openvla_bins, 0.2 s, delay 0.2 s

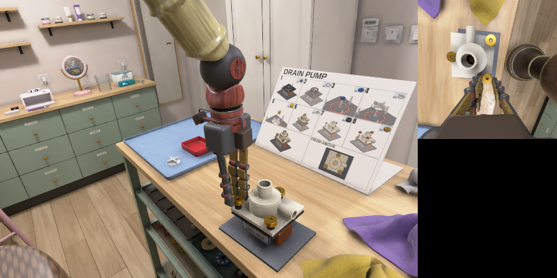R 55 121 596, 11 90 42, -67 38 -64, 23. Camera 466, -11 -90 -42

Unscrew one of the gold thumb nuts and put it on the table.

127 129 125 118 48 90 30
